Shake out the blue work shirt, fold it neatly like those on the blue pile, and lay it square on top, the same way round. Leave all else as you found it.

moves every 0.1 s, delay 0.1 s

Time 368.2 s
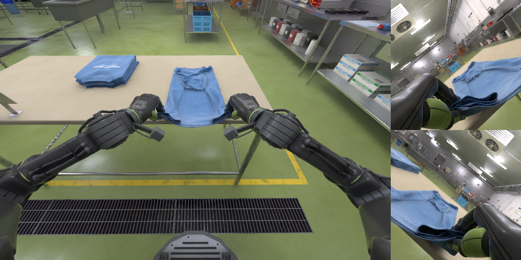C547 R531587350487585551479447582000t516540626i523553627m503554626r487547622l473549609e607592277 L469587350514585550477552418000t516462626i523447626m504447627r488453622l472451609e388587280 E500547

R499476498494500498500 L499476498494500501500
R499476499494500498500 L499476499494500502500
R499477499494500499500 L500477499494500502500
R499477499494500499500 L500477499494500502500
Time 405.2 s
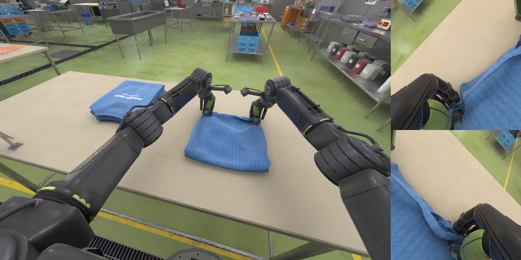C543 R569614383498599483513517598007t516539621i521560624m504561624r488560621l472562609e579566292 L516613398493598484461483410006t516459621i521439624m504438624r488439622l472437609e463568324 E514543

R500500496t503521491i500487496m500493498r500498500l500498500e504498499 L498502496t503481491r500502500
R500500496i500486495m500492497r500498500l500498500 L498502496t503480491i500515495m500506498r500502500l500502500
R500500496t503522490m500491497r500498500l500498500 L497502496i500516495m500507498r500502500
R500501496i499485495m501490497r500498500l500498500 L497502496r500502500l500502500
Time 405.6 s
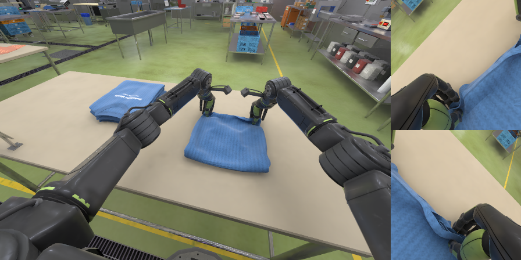C543 R569614382498599483513517598005t516540621i521560624m504561625r488558621l472560609e582565291 L516613397493598484461483410004t516458621i520439624m504439624r488441622l472440609e462569324 E514543

R500500496r500498500 L498502496t503479490i499517494m501507498r500502500
R500500496t503523490 L498502496i499517494m501507498l501502500
Ri499484494m500490496r500498500l500499500 Lr500502500
Rt503524489l500498500 Lt503478490i500518494m500508497
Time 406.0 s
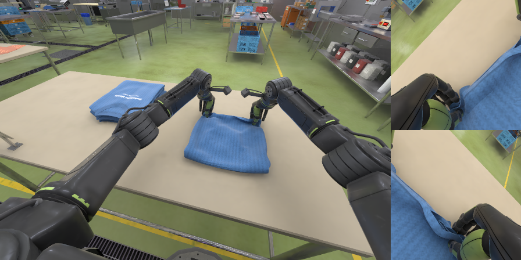C543 R569614381498599483513517598005t516540622i521560625m504560625r488556621l472558609e583566291 L515613396493599484461483410003t516458621i520440625m504440624r488444622l472442609e460570324 E514543

Ri499483494m500489496r500498500 Ll500501500
Rt503524488 Lt503477489i500518493r500501500l500501500
Lt503476489i500519493m501509497r500502500l500502500
R500496497503500500500t503525488i499482493r500498500l500499500 L498497498502500499500e491501500
R500489495506500499500 L497491496505500498500e482503502
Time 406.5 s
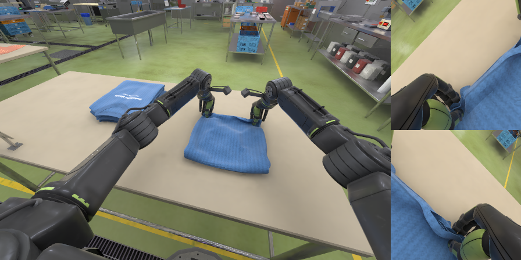C543 R569613381498599483513517598004t516540622i521560625m504559626r487554622l472556609e583566291 L515613395493599485461483410003t517459622i522440626m504441625r488446622l473444609e460570324 E514543

R500481493509500499500m501489495 L497483493509500497500t502475487i497519492m500509496l500501500
R499475490512500499500t503526488 L497476491511500495500m500509496r500501500l500501500
R499473488513500499500 L496473490512500494500i497520492
R499473487513500499500 L496473489512500495500t503475488
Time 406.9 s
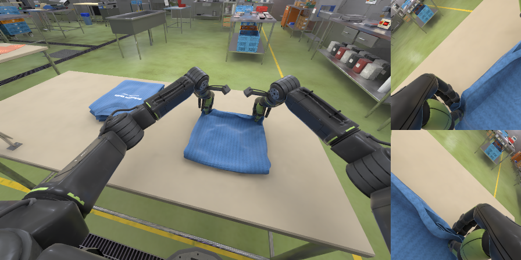C544 R569605378500600499513501599004t516540622i520560625m504558625r487553622l472555609e593567285 L514605393499600499460498408002t516458622i520440626m504441625r488447622l473445609e449572324 E514543

R498474487513500498500l500499500 L496474488512500495500t503475488
R498475487512500498500 L496474487512500495500m500510496l500501500
R498475487512500499500i500481493 L495475486511500495500t503475488r500501500
R497475486513500499500e515499487 L495475486511500495500
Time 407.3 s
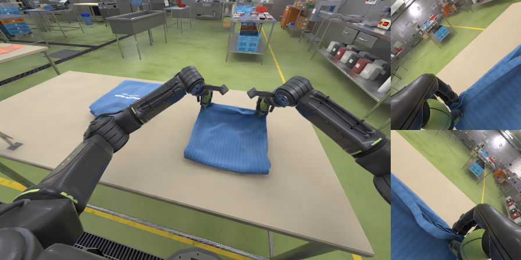C543 R568594374503598518513481597004t516541622i521560625m504559626r487553622l472554609e603568278 L513594389507598518461519410002t516458622i519440626m504441626r488448622l473446609e438575323 E514543

R497475486513500499500t503526487m501489495r500499500e514496488 L495475487511500495500i501522491l500501500
R497475486512500499500m501488495r500498500 L496475487511500495500t503474487m501511495
R497475487512500499500 L496476488511500495500r500501500
R497475487512500499500m500488495 L496475488511500495500
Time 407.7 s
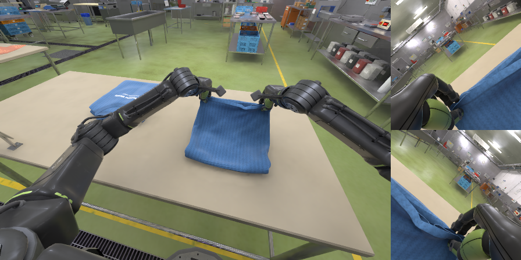C543 R567583369505593537512462592003t517541623i523560626m505559626r487553622l472554609e610567272 L511583384514593534463537415002t517457623i522440626m503441626r488449622l472447609e430576322 E514543

R498475487512500499500l500499500 L496475488511500495500i498522491
R497476487511500498500 L495476488511500496500e489498497
R500503501498500500500 L500499500500500500500l500501500
Rt502527487
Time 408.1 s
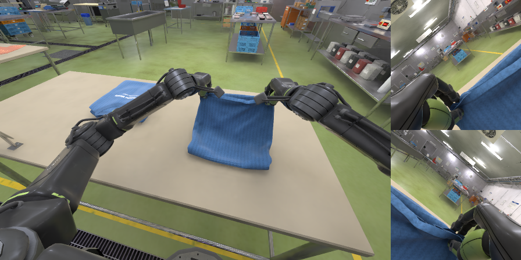C543 R566573365507586551511448585003t517541622i523560626m504559626r487552622l472553609e613567268 L511577382518589542465546418002t517457623i522440626m503441626r488449622l472447609e427577321 E514543

Li498522491m501512495
hold
Ri496481492m501487494r500498499 Lt502473486i496522491r500501500
Li493520492
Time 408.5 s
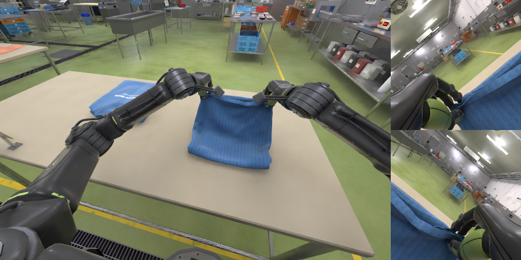C543 R566577366506588546512453588003t517541623i523560626m504559626r487552622l472553609e612567269 L511577382518589542465546418001t517459623i527443626m503442627r488449622l472448609e427577320 E514543

Lt503471486l500501500
R500499500i500480492 Li496521491m502512494r500501499
Lm502513494
Lt503471485i494521491r500501500
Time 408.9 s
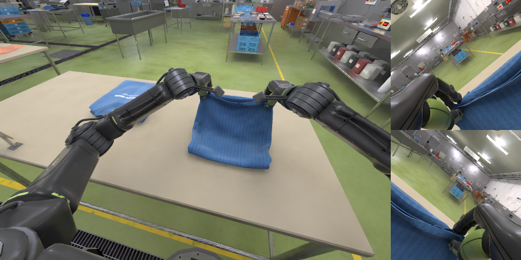C543 R566577366506589546512453588003t516541623i520560626m505558626r487551622l472553609e612567269 L511577382518589542465546418001t516458623i524442627m504441627r488451622l472449609e427577320 E514543

hold
hold
hold
Li500523490
hold
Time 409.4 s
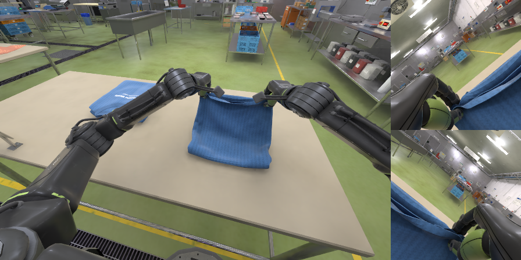C543 R566577366506588546512453588003t516541623i521560626m505558626r487551622l472553609e612567269 L511577382518589542465546418001t515458623i520441627m505442627r488451622l472449609e427577320 E514543

hold
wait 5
R500497499 L499497499
R500493499e500494500 L499493499e500495500
R500487499e500487500 L500487499e500488500
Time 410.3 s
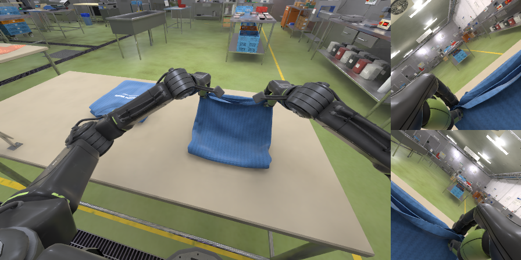C543 R566577366506589546512453588003t516541623i521560626m505558626r487551622l472553609e612567269 L511577382518589542465546418001t515458623i516441626m504443627r488451622l472449609e427577321 E514543

R500481499e500482500 L500481499e500482500
R500477498e500479500 L500477499e501479500
R500473498e499477501 L499473499e501477501
R500474499e499478501 L499474499e501478501
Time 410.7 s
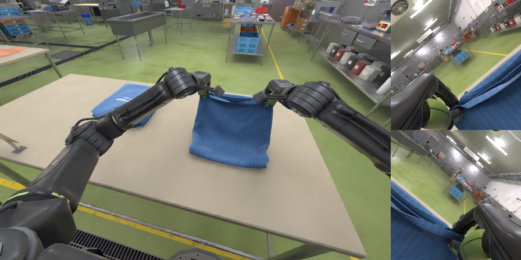C543 R566576366506588546512453588003t516541623i521560626m505558626r487551622l472553609e612567269 L511576382518589542465546418001t515458623i516441626m504443627r488451622l472449609e427577321 E514543

R499478499e499480501 L499478499e500480500
R500478499e499479501 L500478499e501480500
R500477499e500479500 L500477499e500479500
R500477499e500479500 L499477499e500479500
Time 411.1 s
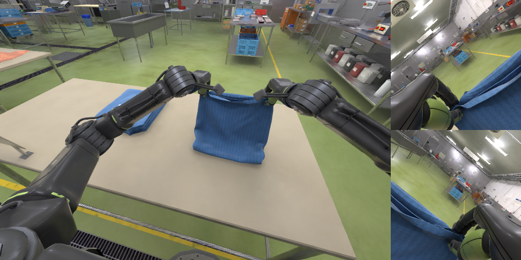C543 R566575366506589546512453588003t516541623i521560626m505558626r487551622l472553609e612566269 L511575382518589542465546418001t515458623i516441626m504443627r488451622l472449609e427576321 E514543

R500478498e500480500 L499478499e500479500
R500479498e500480500 L499478499e500480500
R500479499e500480500 L499479499e500480500
R500479499e499480501 L500480499e500481500
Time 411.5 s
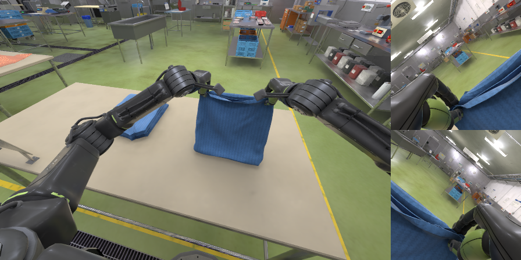C543 R566575366506588546512453588003t516541623i521560626m505558626r487551622l472553609e612566269 L511575382518589542465546418001t515458623i516441626m504443627r488451622l472449609e427576321 E514543

R499479499e499481501 L500479499e501481500
R500479499e499481501 L500478498e501480500
R500479498e500480500 L499478498e500480500
R500481498e500481500 L499481499e500482500
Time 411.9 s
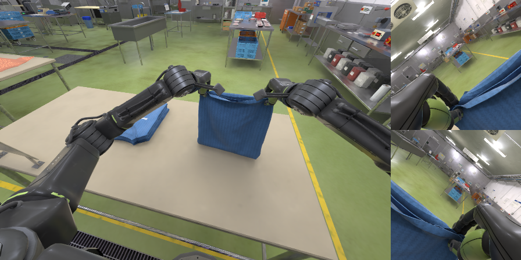C543 R566575366506588546512453588003t516541623i521560626m505558626r487551622l472553609e612566269 L511575382518589542465546418001t515458623i516441626m504443627r488451622l472449609e427576320 E514543

R499484499e499484500 L499485499e500484499
R500490499e499489500 L499491499e499489499
hold
hold
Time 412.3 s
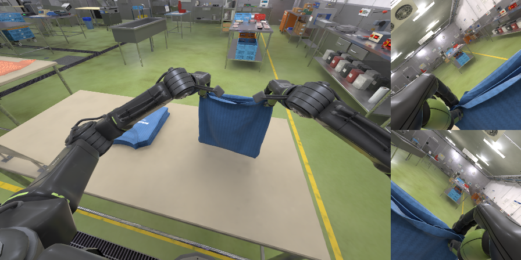C543 R566577366506588546512453588003t516541623i521560626m505558626r487551622l472553609e612567269 L510577382518589542465546419001t515458623i516441626m504443627r488451622l472449609e426577320 E514543

hold
L500497498
hold
R499497499 L499497499
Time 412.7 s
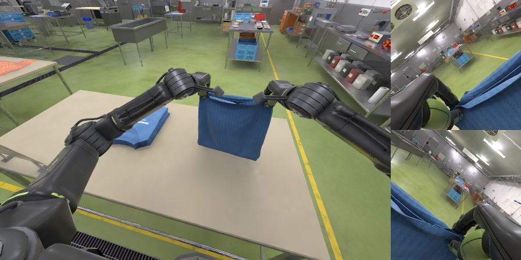C543 R566577366506589546512453588003t516541623i521560626m505558626r487551622l472553609e612567269 L510577381518589542465546418001t515458623i516441626m504443627r488451622l472449609e426577320 E514543

R498492499501500500500 L498492499501500500500
R497486500502500500500 L497486499502500499500
R495480501503499500500 L496480500503499498500
R494476502503499500500 L494475501504499498500
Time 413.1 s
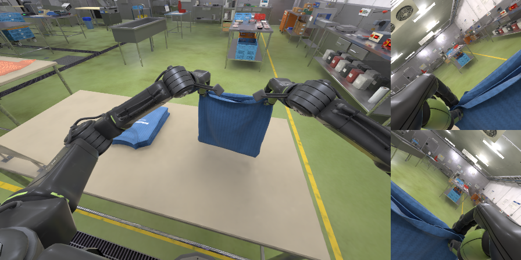C544 R566574366506588547512452587003t516541623i521560626m505558626r487551622l472553609e612566269 L510574381519588543465547419001t515458623i516441626m504443627r488451622l472449609e426576320 E514543

R492476503504499499500 L493475501504499499500i503523491
R491478503504499499500 L492479502504499499500
R490481504504499500500 L492483503504500498500
R489485504504499500500 L491485504503499498500i495521491l500501500
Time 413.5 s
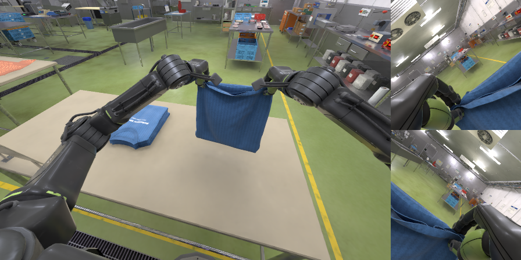C543 R563565368506585552510448585003t516541623i521560626m505558626r487551622l472553609e610563272 L507565383520585548467552421001t517458624i525443627m505443627r488451622l472449609e425573321 E514543

R488489505 L490488504503498499500
R488490505503499500500 L489490505
R487491505 L489491507502499499500
R487491506502499500500e490495509 L488491509502498499500
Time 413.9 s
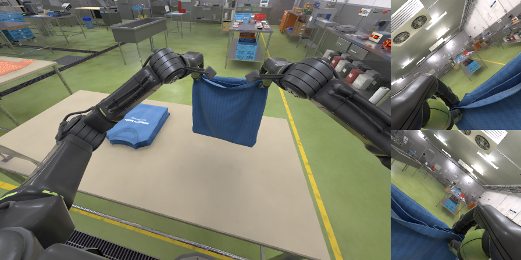C544 R558560371505583556508444582003t516541623i521560626m505558626r487551622l472553609e607562276 L503560386521583552469556423000t514458623i518443626m504443627r488451622l472450609e423571320 E514543

R485492507503499499500e490493509 L486492510502498500500
R484492507503499499500e488496510 L485492511503498500500
R483493507502499500500 L485493512503498499500
R482493508502499500500 L484493513502498499500
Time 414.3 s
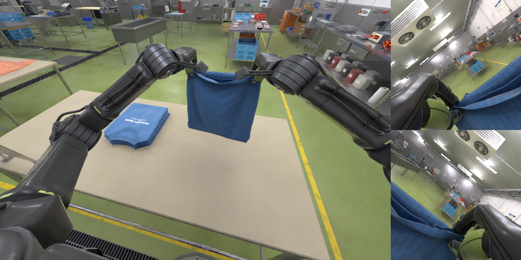C544 R551557375505581559507441581003t516541623i521560626m505558626r487551622l472553609e602560280 L498557391520581555472559424000t514458623i518443626m504443627r488451622l472450609e420571320 E514543

R482494508503499500500 L483494514502498499500
R481495508 L483494515
R480495509502499500500 L482495517502498500500e493495498
R478495510503498500500 L480495518503498499500
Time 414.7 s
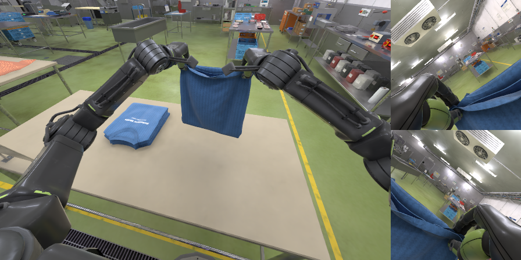C544 R543555379504579561506439579003t516541623i521560626m505558626r487551622l472553609e596559284 L490555398519579558475561425000t513458623i518443626m504443627r488451622l472450609e418570319 E514543

R477496510503498500500 L480496518503498499500
R479497509502499500500 L480497518
R483497507502499500500e484495508 L484498515502499500500
R488498505 L489498510
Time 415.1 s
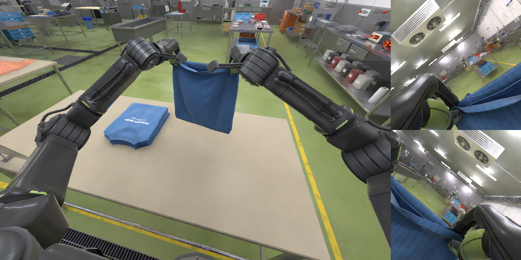C544 R533554385503577563504437577003t516541623i521560626m505558626r487551622l472553609e587558289 L482554407519577561477563426000t513458623i518443626m504443627r488451622l472450609e415569318 E514543

R495498501 L496498504
hold
hold
hold
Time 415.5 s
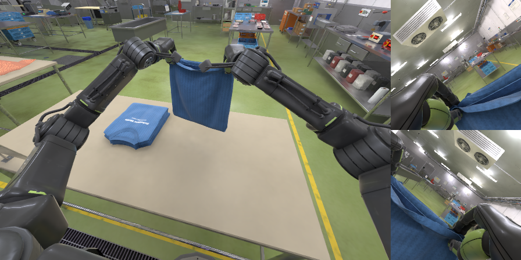C544 R530554387503577564503436577003t516541623i521560626m505558626r487551622l472553609e585557290 L479554410518577562478564427000t513458623i518443626m504443627r488451622l472450609e414568317 E514543

L500499498
hold
R501499499
hold
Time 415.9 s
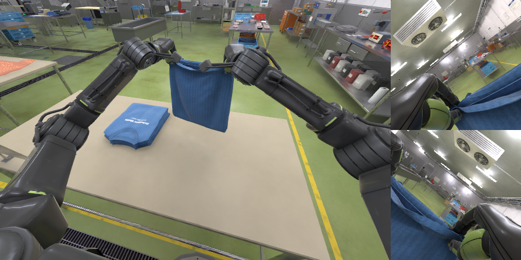C544 R530554387503577564503436577003t516541623i521560626m505558626r487551622l472553609e585558290 L478554410518576562478564427000t513458623i518443626m504443627r488451622l472450609e414569317 E514543

hold
R501498498
hold
hold
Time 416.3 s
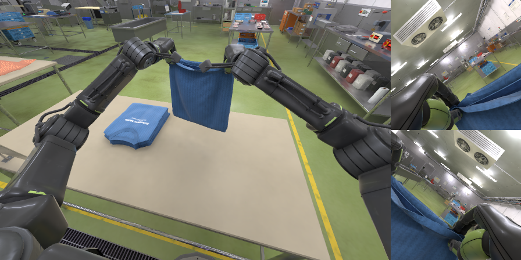C544 R530554387503577564503436577003t516541623i521560626m505558626r487551622l472553609e585558290 L478554410518576562478564427000t513458623i518443626m504443627r488451622l472450609e414569317 E514543

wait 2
B500502501
B500508503
B501517505
B502527508
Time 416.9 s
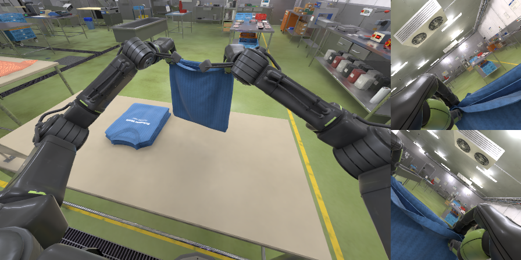C543 R530554387502577564503436577003t516541623i521560626m505558626r487551622l472553609e584558290 L478553410518576562478564427000t513458623i518443626m504443627r488451622l472450609e414569317 E514543

L494500500500499499500 B502536511
B501543514
B501548516
B502552517
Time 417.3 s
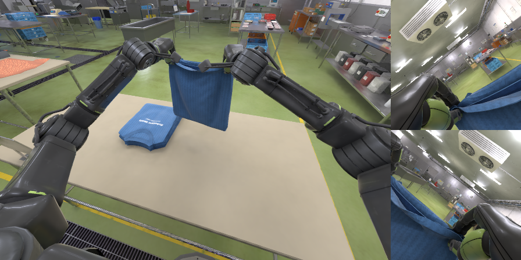C544 R529554387503577564503436577003t516541623i521560626m505558626r487551622l472553609e587557289 L478554410518576562479564427000t513458623i518443626m504443627r488451622l472450609e417569317 E514543

B502555518
L502498499 B502557518
B502555518
B502552517
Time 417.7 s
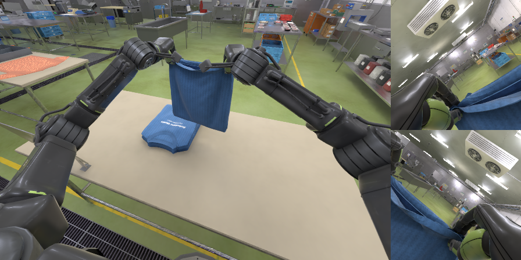C544 R530554387503577564503436577003t517541623i521560626m505558626r487551622l472553609e588557289 L478554410518576562479565427000t513458623i517443626m504443627r488451622l472450609e418569317 E514543

B502549516
B502543514
B502536512
B501529509
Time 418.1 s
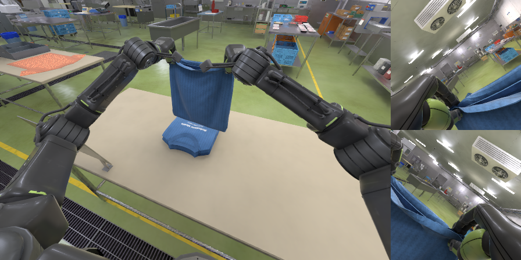C544 R531554387503577564503436577003t517541623i521560626m505558626r487551622l472553609e588558289 L479554410518576562479565427000t513458623i517443626m504443627r488451622l472450609e418569317 E514543

B501520506
B501510503
hold
hold
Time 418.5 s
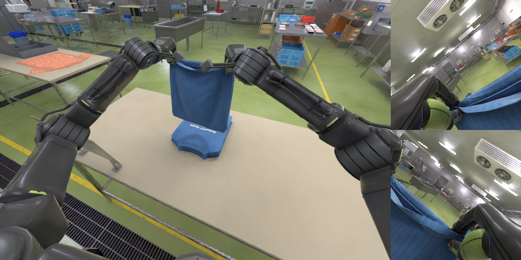C544 R531554386503577564503436577003t517541623i521560626m505558626r487551622l472553609e587558289 L480554410518576562479565427000t513458623i517443626m504443627r488451622l472450609e417569317 E514543

R502498498
L498499499500500500500
hold
L497499499
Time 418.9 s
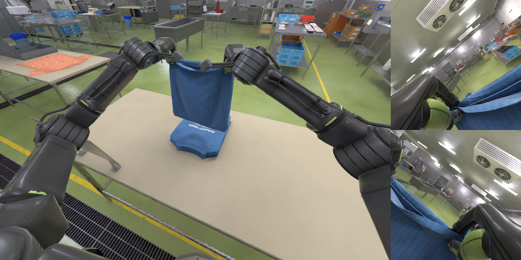C544 R530554387503577564503436577003t517541623i521560626m505558626r487551622l472553609e584557290 L478554410518576562478564427000t513458623i517443626m504443627r488451622l472450609e414569317 E514543

hold
hold
R502499498 L502498498
R501499498
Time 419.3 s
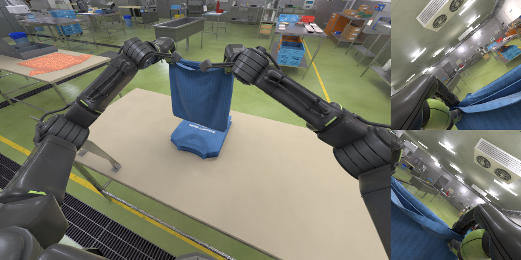C544 R530554387503577564503436577003t517541623i521560626m505558626r487551622l472553609e585557290 L478554410518577562479564427000t513458623i517443626m504443627r488451622l472450609e414569317 E514543

hold
hold
hold
hold
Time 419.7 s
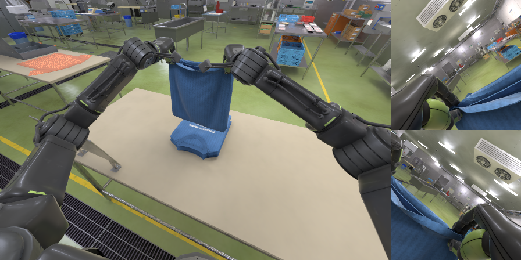C544 R530554387503577564503436577003t517541623i521560626m505558626r487551622l472553609e584558290 L478554410518576562479564427000t513458623i517443626m504443627r488451622l472450609e414569317 E514543

hold
hold
hold
hold
hold
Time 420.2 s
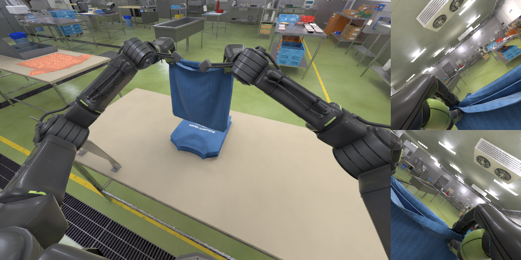C544 R530554387503577564503436577003t517541623i521560626m505558626r487551622l472553609e584558290 L478554410518576562478564427000t513458623i517443626m504443627r488451622l472450609e414569317 E514543

hold
hold
R492499472 L492499473
R484499447 L484499448
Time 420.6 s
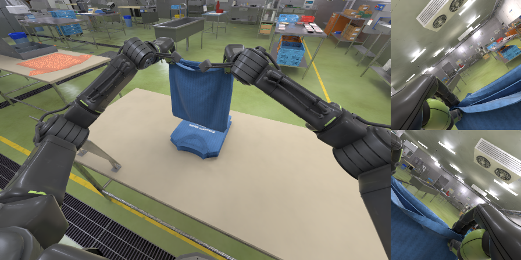C544 R529554386503577564503436577003t517541623i521560626m505558626r487551622l472553609e584558290 L478554409518577562478564427000t513458623i517443626m504443627r488451622l472450609e414569317 E514543

R480498436e508505496 L479498437
R484498446e504501498 L483498446
R504500498e502499499 L504499497
R526501553e498499501 L527500553
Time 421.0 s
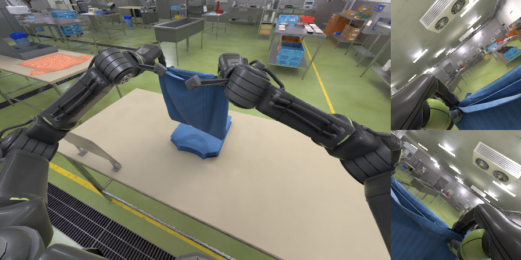C543 R522553365503576565503435576003t517541623i521560626m505558626r487551622l472553609e589560290 L471553388518576563479565427000t513458623i517443626m504443627r488451622l472450609e399571308 E514543

R537502576e494496503 L537501576
R533503566500500501500e490494505 L533503565i502522491
R524500549 L524500548
R518496539 L518497538
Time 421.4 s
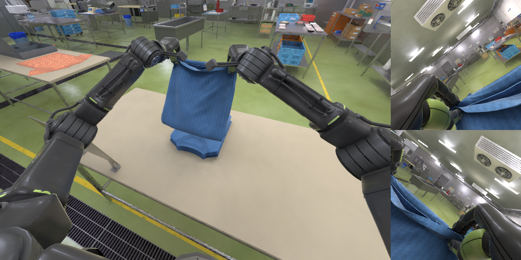C544 R535555392503577563504437577003t517541623i521560626m505558626r487551622l472553609e585557288 L484555415518578561478563426000t515458623i520443627m505443627r488451622l472450609e418568318 E514543

R518497539 L517497538501500500500
R518505538 L518506537
R513531524 L513531524e525501503
R506562507 L505562507
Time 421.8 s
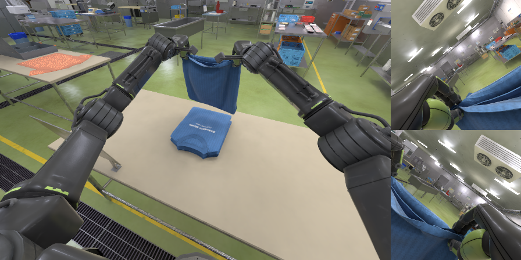C544 R543557409503577564503436577003t517541623i521560626m505558626r487551622l472553609e577555293 L492557433519577561478563426000t516458623i523444627m505443627r488451622l472450609e438562325 E514543

R501599496e502556493 L498599496
R496618490e495567487 L496618489
R492605482e492562483 L493605482501500500500
R490576475 L491576475
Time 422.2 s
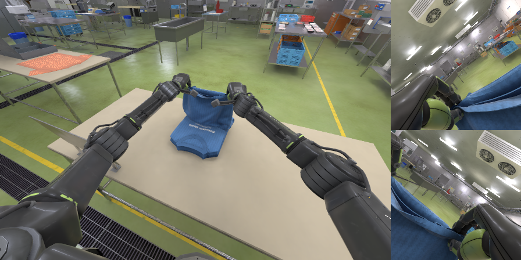C544 R542602407503577564504436577003t517541623i521560626m505558626r487551622l472553609e576577290 L490601430518577561478564426000t516458623i523444627m505443627r488451622l472450609e436582320 E514543

R489554469 L488555469
R488541466 L487541467
R485534463 L485534463
R485527465e504522482 L485527464
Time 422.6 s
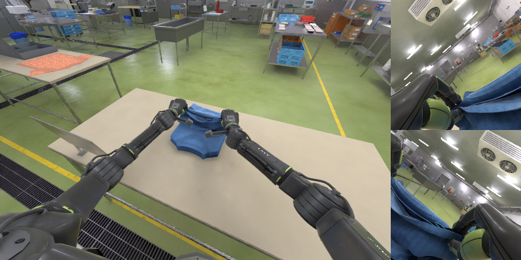C544 R536625394503576565504435576003t517541623i521560626m505558626r487551622l472553609e576597281 L485625418518577562478564427000t516458623i523444627m505443627r488451622l472450609e430602308 E514543

R492514478 L491514478
R498504493 L497503493
hold
hold
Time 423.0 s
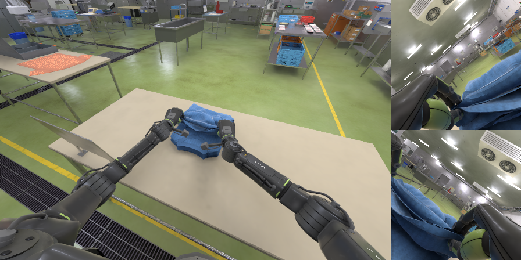C543 R533631387503576564504435576003t517541623i521560626m505558626r487551622l472553609e577603276 L481630410518577562478564427000t516458623i523444627m505443627r488451622l472450609e424609300 E514543

L501499499
hold
hold
R502492501 L502493502
